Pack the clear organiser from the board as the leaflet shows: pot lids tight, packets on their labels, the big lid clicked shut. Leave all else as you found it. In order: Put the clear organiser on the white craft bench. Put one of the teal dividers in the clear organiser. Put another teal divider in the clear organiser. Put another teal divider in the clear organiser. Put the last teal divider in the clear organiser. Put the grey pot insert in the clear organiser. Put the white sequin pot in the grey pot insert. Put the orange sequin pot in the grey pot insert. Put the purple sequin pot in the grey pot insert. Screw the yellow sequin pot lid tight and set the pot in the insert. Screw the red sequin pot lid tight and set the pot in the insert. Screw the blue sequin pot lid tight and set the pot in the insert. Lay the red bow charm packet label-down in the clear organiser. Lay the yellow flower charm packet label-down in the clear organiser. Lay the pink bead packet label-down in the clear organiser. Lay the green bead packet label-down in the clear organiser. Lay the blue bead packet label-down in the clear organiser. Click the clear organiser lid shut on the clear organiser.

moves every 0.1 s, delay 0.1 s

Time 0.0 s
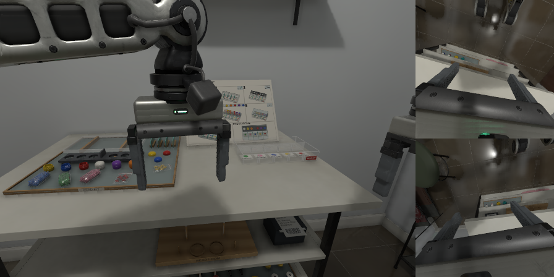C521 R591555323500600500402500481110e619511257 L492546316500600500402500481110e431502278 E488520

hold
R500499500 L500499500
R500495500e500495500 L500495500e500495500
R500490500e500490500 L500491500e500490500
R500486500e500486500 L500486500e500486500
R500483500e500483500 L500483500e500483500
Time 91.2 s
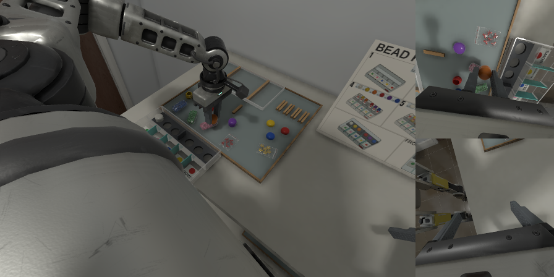C553 R577603258465586536571500570110e611529173 L502618355501600500431500428027e438532342 E550553

L450504500
L453507500500500500500
L458511500
L473516500
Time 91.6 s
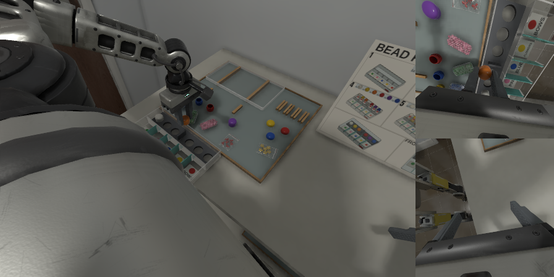C553 R577603258465586536571500570110e611529173 L480620356501600500431500428027e421531332 E550553

L488518500
L497512501
hold
L500500500
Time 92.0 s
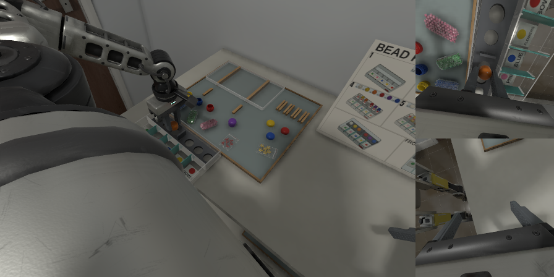C553 R576603258465586536571500570110e611529173 L472626355500600500431500428027e418531330 E550553

hold
L501501500
L501506500
L501511501
L500512501
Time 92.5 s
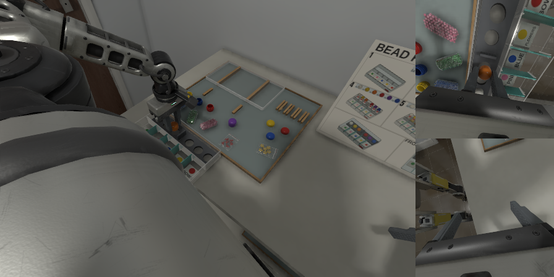C553 R577603258465586536571500570110e611529173 L473628356500600500431500428027e419531330 E550553

L500511500
L500509499
L500506500
L500503500
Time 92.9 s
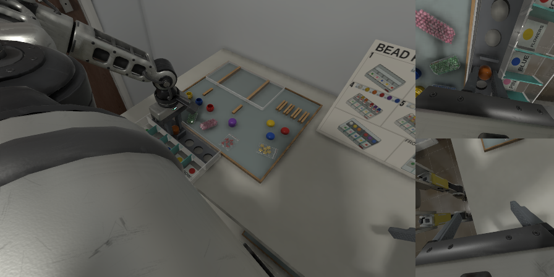C553 R577603258465586536571500570110e611529173 L473632356500600500431500428027e421532332 E550553

hold
hold
L500501500500500500512
hold
hold
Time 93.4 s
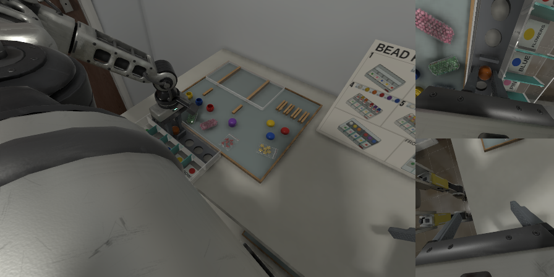C553 R577603258465586536571500570110e611529173 L473633356500600500431500428029e422532333 E550553

hold
L500495500
L500485500
L503477501
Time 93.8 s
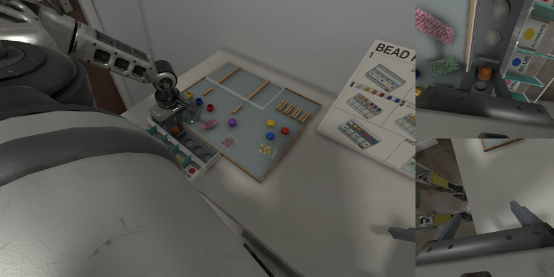C553 R576603258465586536571500570110e611529173 L473632356500600500431500428039e421532332 E550553

L507474501
L519478503
L535486506
L547493509
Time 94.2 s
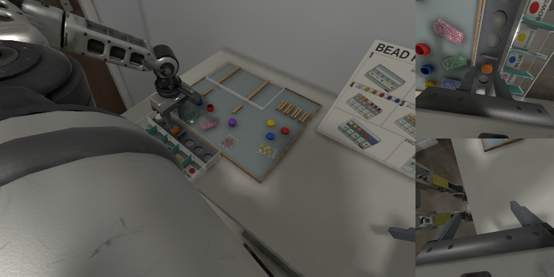C553 R577603258465586536571500570110e611529173 L477622356500600500431500428039e420531331 E550553

L551497509e542501527
L552499509e548498526
L552500509
L550502509500499500500
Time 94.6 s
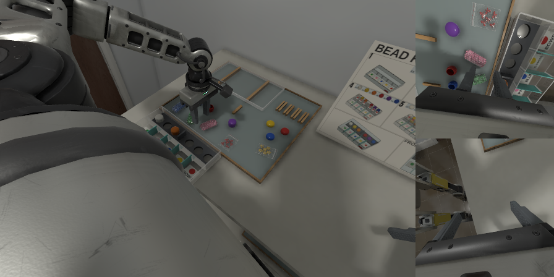C553 R577604258465586536571500570110e611529173 L498621360500600500431500428039e437532342 E550553

L548504508
L540507507
L529511505
L516510503
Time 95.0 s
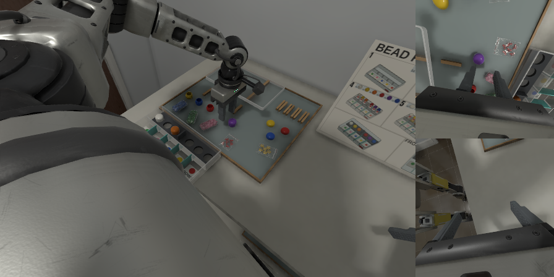C553 R576603258465586536571500570110e611529173 L518622363500600500432499427039e457534347 E550553

L507505502
hold
hold
hold
L500509500
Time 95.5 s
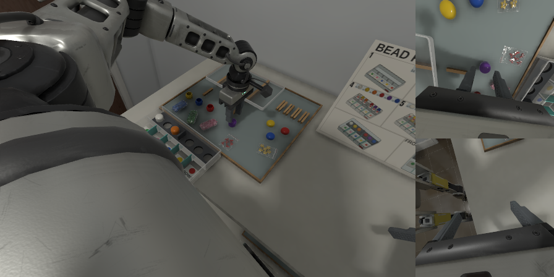C553 R577603258465586536571500570110e611529173 L523625364500600500432500427039e462535347 E550553

L500517500
L500519499
L499514500
L500507500
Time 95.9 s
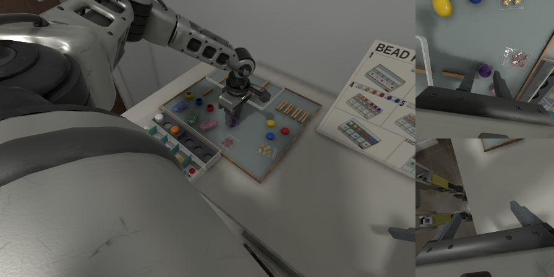C553 R577603258465586536571500570110e611529173 L522631364500600500432500427039e463538347 E550553

L500502500
hold
hold
L500500500500500500493
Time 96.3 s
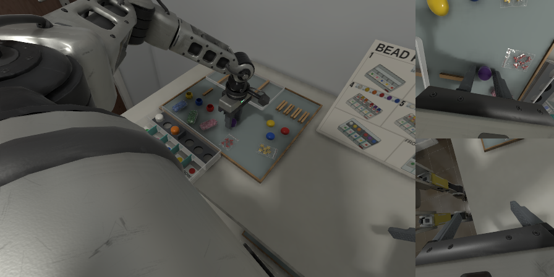C553 R577603258465586536571500570110e611529173 L522633364500600500431500427039e464539347 E550553

hold
L500500500500500500493
hold
L500500500500500500493
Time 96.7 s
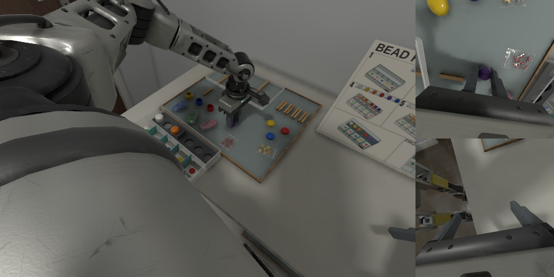C553 R577603258465586536571500570110e611529173 L522633364500600500431500427028e464539347 E550553

hold
L500495500500500500493
L500486500
L498478499
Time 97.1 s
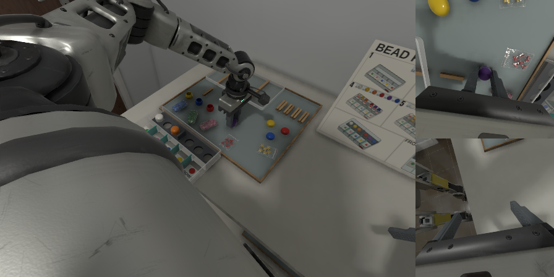C553 R577603258465586536571500570110e611529173 L522631364500600500431500427027e464538347 E550553

L495474495
L487476488
L477482478e469488496
L469489471e465490494
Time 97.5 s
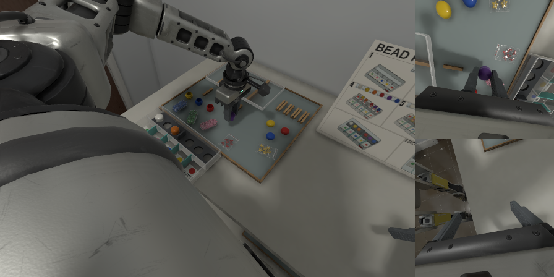C553 R576603258465586536571500570110e611529173 L518621360500600500431500427027e457534347 E550553

L466495468
L466499467
L466501468
L468506470
